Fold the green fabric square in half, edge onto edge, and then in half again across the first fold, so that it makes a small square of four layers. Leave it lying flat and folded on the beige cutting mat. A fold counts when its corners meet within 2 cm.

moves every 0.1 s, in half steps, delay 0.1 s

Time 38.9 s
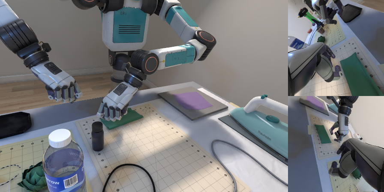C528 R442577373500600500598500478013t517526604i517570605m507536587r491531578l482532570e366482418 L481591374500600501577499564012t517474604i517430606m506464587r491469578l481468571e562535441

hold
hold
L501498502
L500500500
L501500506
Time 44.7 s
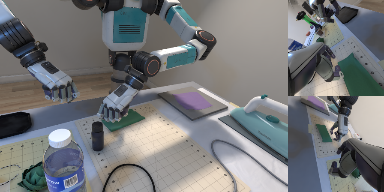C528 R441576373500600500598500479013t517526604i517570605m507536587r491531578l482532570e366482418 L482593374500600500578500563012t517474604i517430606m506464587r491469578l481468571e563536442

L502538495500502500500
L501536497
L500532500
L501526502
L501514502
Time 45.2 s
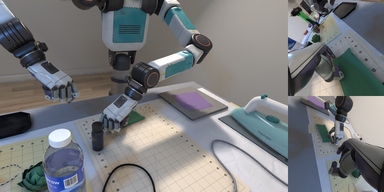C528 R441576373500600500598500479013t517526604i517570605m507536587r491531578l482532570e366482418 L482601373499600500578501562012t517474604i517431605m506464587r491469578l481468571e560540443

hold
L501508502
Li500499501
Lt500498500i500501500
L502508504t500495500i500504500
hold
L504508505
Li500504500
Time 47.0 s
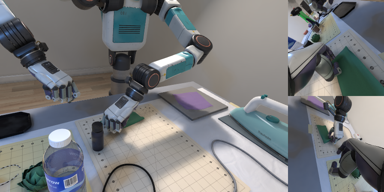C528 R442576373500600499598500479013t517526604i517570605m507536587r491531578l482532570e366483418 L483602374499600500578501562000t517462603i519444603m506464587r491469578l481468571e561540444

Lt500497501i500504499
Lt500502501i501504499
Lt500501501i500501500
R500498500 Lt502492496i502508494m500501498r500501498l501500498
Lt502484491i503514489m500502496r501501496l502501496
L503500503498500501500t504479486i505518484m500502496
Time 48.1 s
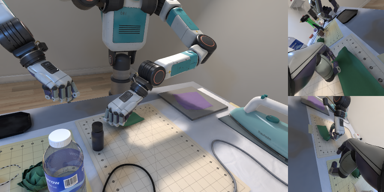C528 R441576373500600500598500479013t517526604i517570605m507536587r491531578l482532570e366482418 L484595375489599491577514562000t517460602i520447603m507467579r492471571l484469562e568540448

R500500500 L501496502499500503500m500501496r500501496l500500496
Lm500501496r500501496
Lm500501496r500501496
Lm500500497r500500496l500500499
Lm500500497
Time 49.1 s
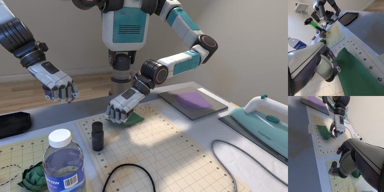C528 R441576373500600500598500479013t517526604i517570605m507536587r491531578l482532570e366482418 L485594375487599489577517561000t517460602i520447603m507467570r492471564l483469557e570541450

L528480518479496522500
L535482524478494525500
L539488529478496525500
L539494529478496525500
L539504529484496523500
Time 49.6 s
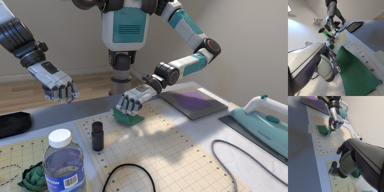C528 R442576373500600500598500479013t517526604i517570605m507536587r491531578l482532570e366482418 L493590381467589469568545558000t517460602i520447603m507467570r492472564l483469557e582547467

L538514527489496516500
L535520524495496509500
L527526521501498502500
L520526515504498498500
L513522510
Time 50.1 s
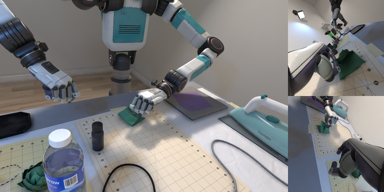C528 R442576373500600500598500479013t517526604i517570605m507536587r491531578l482532570e366482418 L501596387462586465563552558000t517460602i520447603m507467570r492472564l483469557e588545474

L506518508503500497500
hold
hold
hold
hold
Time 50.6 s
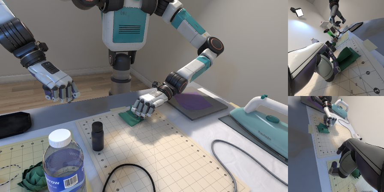C528 R442576373500600500598500479013t517526604i517570605m507536587r491531578l482532570e366482418 L502598388463587466563550559000t517460602i520447603m507467570r492472564l483469557e588546475

hold
hold
L500498500
hold
R500500500 L501500497
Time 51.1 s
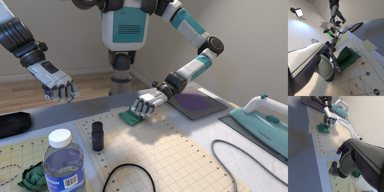C528 R441576373500600500598500479013t517526604i517570605m507536587r491531578l482532570e366482418 L502598388463587466564550559000t517460602i520447603m507467570r492472564l483469557e588545475

R504500498 L502500499
R502498499
hold
hold
hold
L499498503502500499500t503484490i504515487m500500502r500499500l500500502
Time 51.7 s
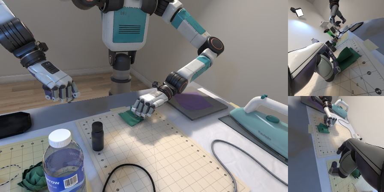C528 R442576373500600500598500479013t517526604i517570605m507536587r491531578l482532570e366482418 L502598387463587466563550559000t517460602i520447603m507467570r492472564l483469557e588545475

L501498502503500497500t501498499i501500497m500500506r500500503l501500506
L501496502505500496500t500513503i498484502m500498509r500499507l500499511
R500500500 L501496502507500495500t499517504i497479503m499497513l500499508
L501494502508500492500t499517503i497480503m499497511r500499504
L502494505510500489500t498512501i498491501m500499503r499499503l500499502
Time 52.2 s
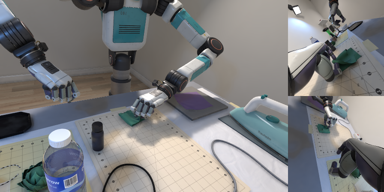C528 R441576373500600500598500479013t517526604i517570605m507536587r491531578l482532570e366482418 L503597388467589469565545561009t517471605i518430605m506465582r492470572l482469565e587546475

L504494505511500486500t499510501m500499503r499499503l500499502
L502490504515500485500t500505500r499499503l500499502
L495482498520500480500t501500500r500499503l500499502
L489478494524502474500r500499503l501499502
L484478488525502472500t500498499
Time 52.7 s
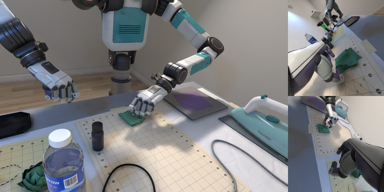C528 R442576373500600500598500479013t517526604i517570605m507536587r491531578l482532570e366482418 L503594388481597483571525566021t517481606i517425605m506464586r491469576l481468568e585543468

L480482485524500474500r500500501
L485488491515500485500l500500501
L495494498504500494500
Ll500500501
Ll500500501
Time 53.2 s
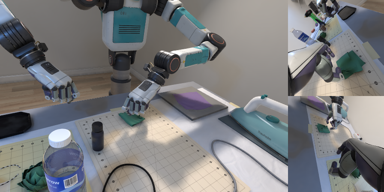C528 R442577373500600500598500479013t517526604i517570605m507536587r491531578l482532570e366482418 L501591386496600497573505568020t517479605i517425605m506464587r491469578l482467569e581539458

hold
hold
L497500499
hold
hold
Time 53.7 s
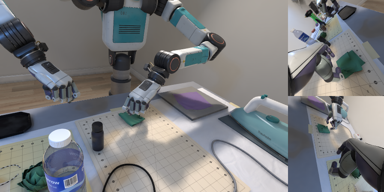C528 R442576373500600500598500479013t517526604i517570605m507536587r491531578l482532570e366482418 L500591387496600496573505568020t517479605i517425605m506464587r491469578l482468570e581539459

hold
hold
L503500507502476499500t500497499i500504500
L504502514502454499500t500496499i500505499m500500499r500500499
L504500520502444499500t500499500i500501500m500499500
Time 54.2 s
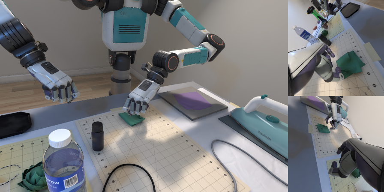C528 R441577373500600500598500479013t517526604i517570605m507536587r491531578l482532570e366482418 L501592387497600497565504576018t517478605i517426605m506464587r491469578l482468570e581540459

L504500520502444499500t500498499i500502499
L505502522502444499500t501500500i500500501m500500501
L505502522500444500500i500501500e480538513
L505502522500444500500t500501500e475534509
L505504522503444501500
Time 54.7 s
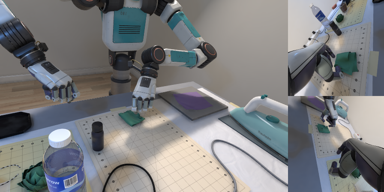C528 R442577373500600500598500479013t517526604i517570605m507536587r491531578l482532570e366482418 L502592394498600497512503599015t517476604i517428605m506464587r491469578l482468570e575553465

L505506522504446500500
L505510522504446498500
L504512520501444497500
R499498503 L504514518502444499500e452530495
L503514512504446498500
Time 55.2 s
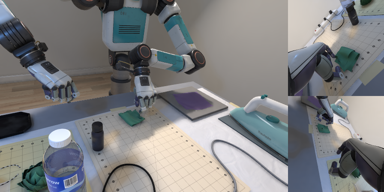C528 R441576373500600500598500479013t517526604i517570605m507536587r491531578l482532570e366482418 L504595399499600499461501592015t517477604i517428605m506464587r491469578l482468570e564562466

L502514505504450498500
L501516502502468499500
L500520500
L500524500
L498522501
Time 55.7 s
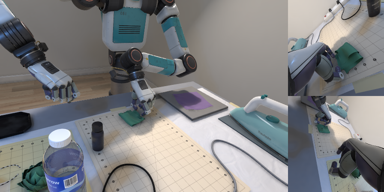C528 R442576373500600500598500479013t517526604i517570605m507536587r491531578l482532570e366482418 L504600400500600500440500580015t517477604i517428605m506464587r491469578l482468570e557567466

L498512501
hold
hold
L498496501503502501500i500499501
L497490499503504503500
L497490497503506503500i500499501
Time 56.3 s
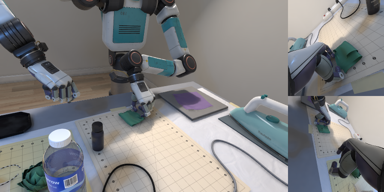C528 R441577373500600500598500479013t517526604i517570605m507536587r491531578l482532570e366482418 L504601399499600501441499581016t517477604i517428605m506464587r491469578l482468570e556567466

L497496497501506502500
L497506497500504500500
L499514498i500501500
L500510500
hold
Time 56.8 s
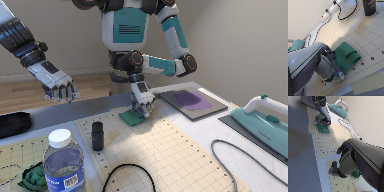C528 R441576373500600500598500479013t517526604i517570605m507536587r491531578l482532570e366482418 L504601398499600501443498582015t517477604i517429605m506464587r491469578l482468570e557567466

hold
Lt500503502i499495501
Lt499507503i498490501
Lt499507503i498488503
Lt499507502i498488503
Li498490503
R500498500 Lt500505501
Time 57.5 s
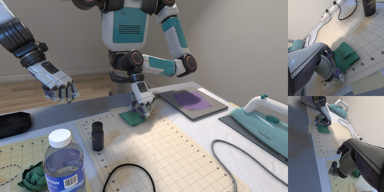C528 R442576373500600500598500479013t517526604i517570605m507536587r491531578l482532570e366482418 L503601398499600501443499582025t516483607i516420606m506464587r491469578l482468570e557567466

hold
Lt500504500
hold
Lt500503500i499496501
Li499497501
Lt500502500i499498501
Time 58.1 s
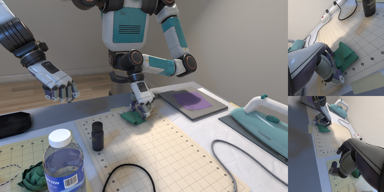C528 R442576373500600500598500479013t517526604i517570605m507536587r491531578l482532570e366482418 L503601398499600501443499582030t515485607i515417607m506464587r491469578l482468570e557567466

R500500500 L502510504
Li499499501
Li500499501
Lt500501500i500500501
hold
L502506504e505496498
L502498504i500501501
L501484502500498500500
L497470499499494498500t500499499i500502500
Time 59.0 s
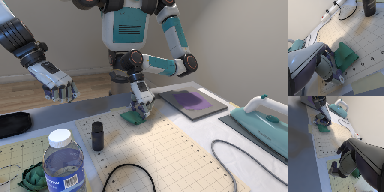C528 R442577373500600500598500479013t517526604i517570605m507536587r491531578l482532570e366482418 L504600399499600501443498582030t515486607i516418607m506464587r491469578l482468570e557566465

L489462490499490498500
L478464479499488498500t500499500i500501499
L473472473499486498500
L470484472500484500500
L478494479500488500500
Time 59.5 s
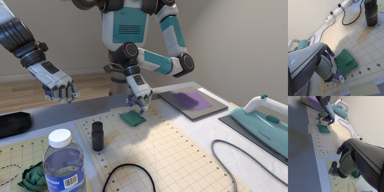C528 R442576373500600500598500479013t517526604i517570605m507536587r491531578l482532570e366482418 L499592394500600500435500576028t515485607i516420607m506464587r491469578l482468570e547564458

L490498491
hold
L500500500
hold
L499502498t501496498i501503498
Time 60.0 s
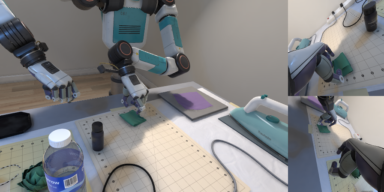C528 R442577373500600500598500479013t517526604i517570605m507536587r491531578l482532570e366482418 L497592392500600500432500573028t515485607i516420607m506464587r491469578l482468570e545564456

R499498503 L499506492t501495498i501505499
L501512487t501495498i501505499
L502514486t501496498i501504500
L500516491t500497500i500503499
L498516496t501493498i501508497m500501497r500501497l501501498e502498499
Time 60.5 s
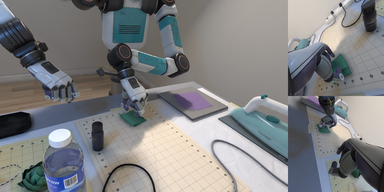C528 R442576373500600499598500479013t517526604i517570605m507536587r491531578l482532570e366483418 L497594389500600500432500573019t517478605i517425605m506464587r491469578l482468570e544564456

L498516496t500499500i500502500m500499500r500501500l501500501
L499512498t500496498i500505499m500500498r500501498l501500499
L496512500t500503500i500497501m500499502r500500501l500499502
L496512500i500498501m500500501
L497512499t500503501
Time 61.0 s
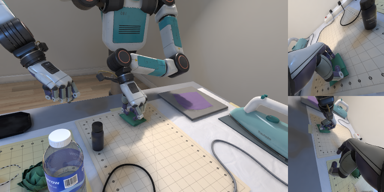C528 R442576373500600500598500479013t517526604i517570605m507536587r491531578l482532570e366482418 L496598388500600500432500573014t517475604i517429604m506464586r491469578l482468569e544564456

L497510499
L497510497
L497512497
L497510499
L498504501
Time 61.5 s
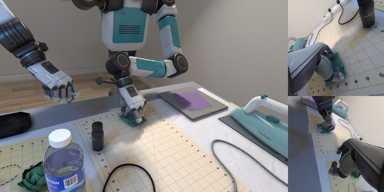C528 R442576373500600500598500479013t517526604i517570605m507536587r491531578l482532570e366482418 L495601388500600500432500573016t517477604i517428605m506464587r491469578l482468570e543565457

L501494502i499498501
L506480504
L516472511
L529474522
L534490527i500501500
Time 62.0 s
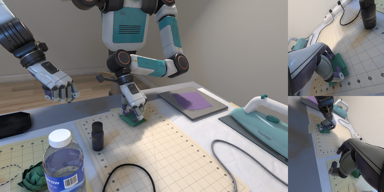C528 R441576373500600500598500479013t517526604i517570605m507536587r491531578l482532570e366482418 L498597389500600500432500573017t517477604i517427606m506464587r491469578l482468570e546565458

L527510525e531504521
L518518521
L511520515
L505518511
L503516507
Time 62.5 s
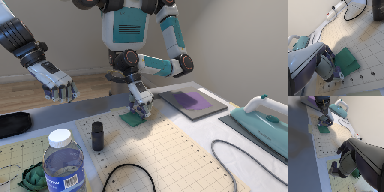C528 R442576373500600500598500479013t517526604i517570605m507536587r491531578l482532570e366482418 L503600395500600500432500573017t517477604i517427606m506464587r491469578l482468570e552566463

L500510504
L500504504
hold
L501504502i500499501
hold
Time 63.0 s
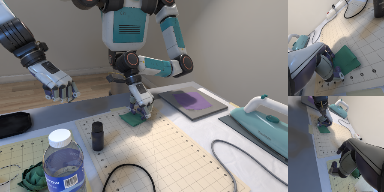C528 R442576373500600500598500479013t517526604i517570605m507536587r491531578l482532570e366482418 L504601395500600500432500573016t517477604i517428605m506464587r491469578l482468570e552567463

hold
L500504500
L500496500
L501480502i499498501
L507452501
